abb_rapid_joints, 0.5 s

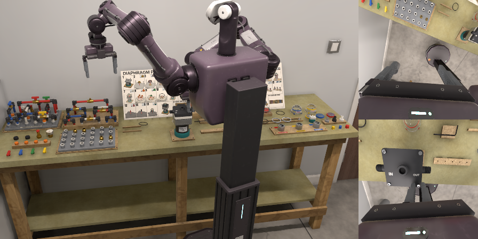R joints 111 9 -120 111 -59 10 17, 380 -3 185, 1 0 -100, -13 -99 0, 14. L joints 17 146 -11 107 -84 54 96, 314 467 496, 0 0 -100, 0 -100 0, 110. Torso joints 860. Base. Camera -1135 756 1064, 80 -36 -49, -41 -91 0
T_ROB_R: MoveAbsJ [111.3,9.2,-119.5,110.8,-58.7,10.4,16.8], vmax, fine, tool0;
T_ROB_R: g_MoveTo 14.1;
T_ROB_L: MoveAbsJ [16.7,145.8,-10.9,107.1,-84.0,54.2,95.7], vmax, fine, tool0;
T_ROB_L: g_MoveTo 110.0;
Set_torso [859.9];
Set_base [0.0,0.0,0.0];

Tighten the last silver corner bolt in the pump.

T_ROB_R: MoveAbsJ [118.3,5.0,-126.5,111.9,-49.2,14.6,-41.5], vmax, fine, tool0;
Set_base [-0.1,0.0,0.0];
